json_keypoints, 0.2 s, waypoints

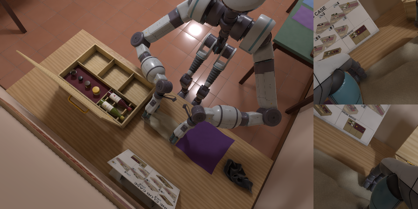R 697 -86 848, -1 0 -100, 99 -14 -1, 52, tips 22 22 153, 30 94 155, 6 95 154. L 711 146 841, 2 0 -100, -100 9 -2, 90, tips 22 -3 153, 30 -113 155, 6 -114 154. Base. Camera 1156 166 2197, -36 -18 -91, -59 80 8
{"right": {"points": [697.2, -86.0, 968.1, 661.0, -80.9, 848.3, 732.2, -91.2, 847.9], "thumb": [21.5, 22.3, 153.4], "index": [29.7, 94.1, 154.8], "middle": [6.0, 95.2, 154.4]}, "left": {"points": [709.0, 146.6, 960.7, 656.0, 151.3, 839.7, 766.1, 141.5, 841.7], "thumb": [21.7, -2.6, 153.2], "index": [29.8, -112.6, 155.3], "middle": [5.6, -114.3, 154.4]}, "base": [0.0, 0.0, 0.000]}

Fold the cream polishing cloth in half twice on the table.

{"right": {"points": [698.2, -90.9, 971.1, 670.2, -90.2, 851.3, 725.0, -91.9, 851.0], "thumb": [22.5, 35.3, 151.4], "index": [29.7, 86.1, 153.8], "middle": [6.0, 90.2, 153.4]}, "left": {"points": [709.4, 146.6, 959.4, 654.7, 151.5, 838.3, 768.7, 141.4, 840.5], "thumb": [21.7, -1.0, 152.7], "index": [29.9, -115.9, 154.7], "middle": [5.6, -115.7, 154.4]}, "base": [0.0, -0.2, 0.000]}
